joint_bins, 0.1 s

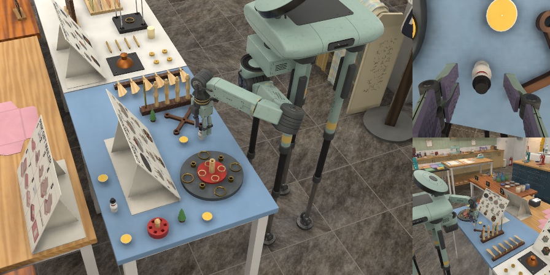R joints -89 103 67 140 65 94 111, 497 75 60, 0 1 -100, 26 -97 -1, 56. Torso joints 614. Base. Camera 1065 1433 1430, -29 -66 -70, -93 38 2

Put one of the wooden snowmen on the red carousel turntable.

128 126 132 130 132 126 127 118 128 128 128 128
